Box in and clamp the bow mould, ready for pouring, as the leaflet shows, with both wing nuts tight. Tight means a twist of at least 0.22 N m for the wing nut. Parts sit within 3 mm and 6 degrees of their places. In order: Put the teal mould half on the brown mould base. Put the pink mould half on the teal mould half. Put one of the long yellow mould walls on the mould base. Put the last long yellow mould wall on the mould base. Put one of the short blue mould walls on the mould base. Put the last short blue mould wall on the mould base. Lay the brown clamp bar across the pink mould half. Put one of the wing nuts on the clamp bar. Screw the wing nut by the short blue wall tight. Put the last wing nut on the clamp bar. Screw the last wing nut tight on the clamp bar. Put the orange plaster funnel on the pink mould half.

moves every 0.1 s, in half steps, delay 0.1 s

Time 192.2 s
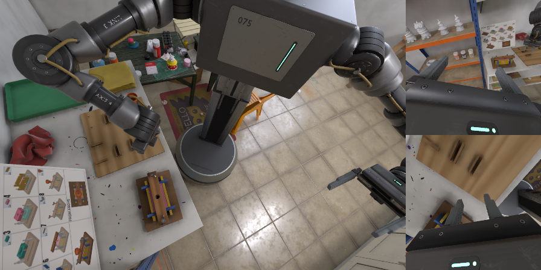C563 R466687327480598503523502597048e432585334 L607603259413528460472539588110e706610331

R459506602495426509500
R461506602495426509506e450526573
R464506595495432509500
R472506588495438507505e429538642
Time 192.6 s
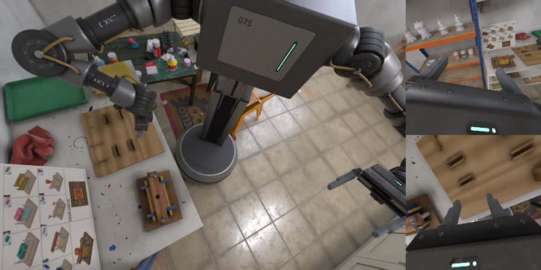C563 R458688347476597489473504596059e423590345 L607603259413528460472539588110e706610331

R478506573495448505500e428534683
R481504558495460505500e439522689
R485502543496470503500e460508679
R490502538496474503500
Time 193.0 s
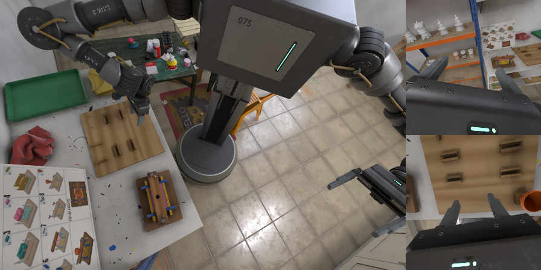C563 R453689360478595479443505582064e411596376 L607603259413528460472539588110e706610331

R492504536496474503500
R488504537496472503506
R484502537496470501500
R482500540494468501500
